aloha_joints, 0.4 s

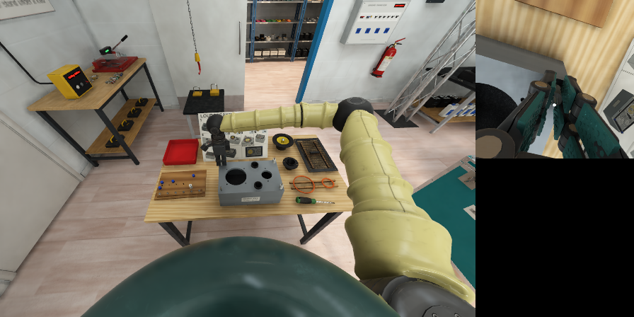R joints 91 26 78 105 -92 -79 -10, 676 31 154, 0 -1 -100, 100 -1 0, 10. Torso joints 754. Base. Head -5 48. Camera 129 -7 781, 67 -6 -74, -9 -100 0
[1.593, 0.462, 1.354, 1.840, -1.608, -1.374, -0.179, 0.09, 0.754, 0.000, 0.000, 0.000, -0.087, 0.838]

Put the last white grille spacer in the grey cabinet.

[1.592, 0.460, 1.354, 1.838, -1.607, -1.374, -0.179, 0.21, 0.754, 0.000, 0.000, 0.000, -0.086, 0.838]
